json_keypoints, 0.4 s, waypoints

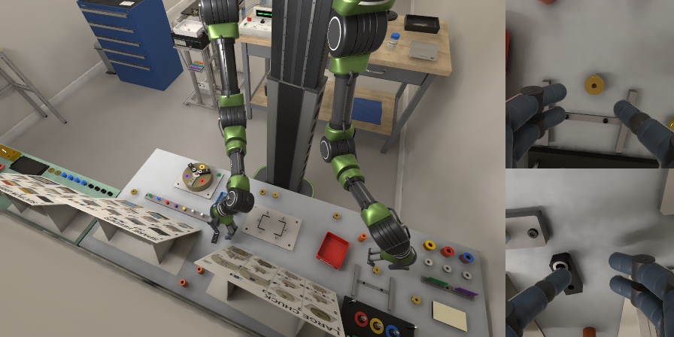R 579 22 883, 26 3 -97, -14 99 -1, 33, tips 0 -25 146, 12 25 146, -12 25 146. L 412 582 932, 0 0 -100, -17 99 0, 42, tips 0 30 146, 12 -29 147, -12 -29 147. Base. Camera 798 337 1808, -48 -32 -81, -50 86 -4
{"right": {"points": [548.2, 18.3, 999.3, 582.6, -4.4, 883.5, 575.1, 48.3, 883.2], "thumb": [0.0, -25.3, 145.5], "index": [11.5, 25.1, 146.3], "middle": [-11.5, 24.9, 146.3]}, "left": {"points": [411.8, 582.7, 1051.5, 406.8, 612.6, 931.4, 417.1, 551.7, 931.6], "thumb": [0.0, 30.3, 145.6], "index": [11.5, -28.7, 146.5], "middle": [-11.5, -28.6, 146.8]}, "base": [0.0, 0.0, 0.000]}

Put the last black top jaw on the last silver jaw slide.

{"right": {"points": [601.7, -1.9, 1002.4, 609.8, -25.3, 882.4, 594.3, 22.1, 882.5], "thumb": [0.0, -24.4, 145.1], "index": [11.5, 22.9, 146.3], "middle": [-11.5, 22.7, 146.3]}, "left": {"points": [411.8, 582.6, 1051.4, 406.7, 612.7, 931.3, 417.1, 551.6, 931.5], "index": [11.5, -28.8, 146.4], "middle": [-11.5, -28.7, 146.7]}, "base": [0.1, -0.1, 0.000]}
